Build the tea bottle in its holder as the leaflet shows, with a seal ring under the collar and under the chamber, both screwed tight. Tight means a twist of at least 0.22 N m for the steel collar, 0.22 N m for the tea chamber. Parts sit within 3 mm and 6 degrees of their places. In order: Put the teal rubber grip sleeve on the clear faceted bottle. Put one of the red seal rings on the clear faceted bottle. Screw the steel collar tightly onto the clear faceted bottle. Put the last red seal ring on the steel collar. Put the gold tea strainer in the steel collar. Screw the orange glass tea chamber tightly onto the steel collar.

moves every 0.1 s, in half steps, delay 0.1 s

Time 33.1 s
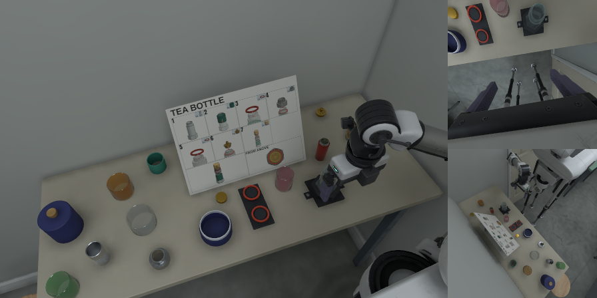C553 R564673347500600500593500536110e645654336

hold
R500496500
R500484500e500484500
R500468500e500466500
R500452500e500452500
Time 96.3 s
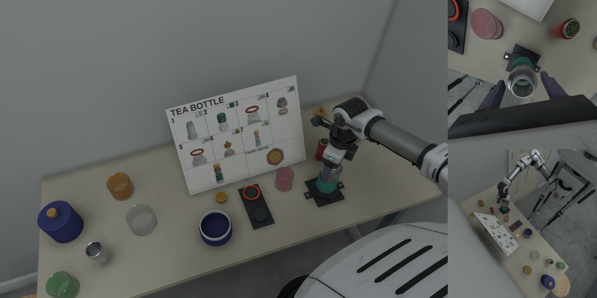C553 R570706385500600500557500582074e607628305

R490434504500462500500
R472444503500460500500e496496504
R452460500500460500500e499520516
R438482499500460500500
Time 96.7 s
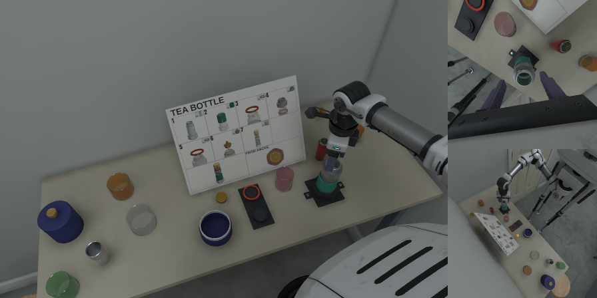C553 R566694385500600500532500595071e606625304

R432498499500460500500
R430512497500460500500
R432520495500460500500e488518533
R436526493498460500500
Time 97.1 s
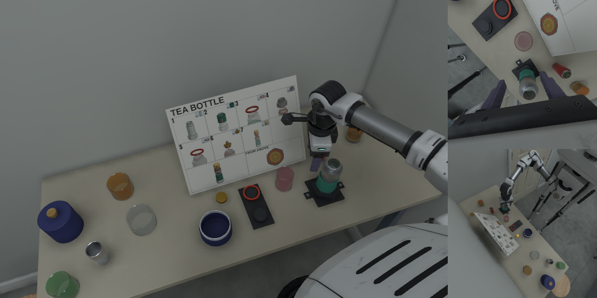C553 R554693385500600500507500600071e604628310

R436528493498460502500
R436532497500462500500
R436534499502462500500
R438534497500460500500
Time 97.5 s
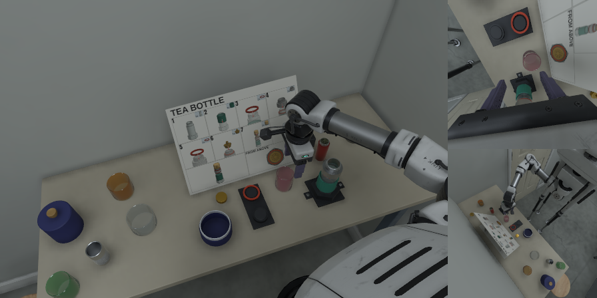C553 R539700384501600500475500597071e601632317

R442536495500460500500
R442540495500460502500
R442542495500460502500
R442544497500460500500
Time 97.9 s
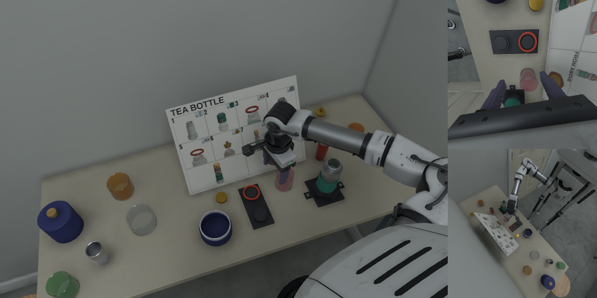C553 R527708383500600500448500586071e596636325

R442546499500460500500
R446548501500460500500
R452550500500462500500
R466548500502466500500
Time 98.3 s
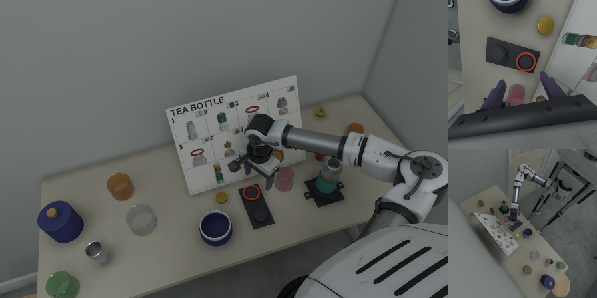C553 R515718383500600500426501567071e590642334

R476546499502472500500
R488538497500482500500
R496528498
R500516500
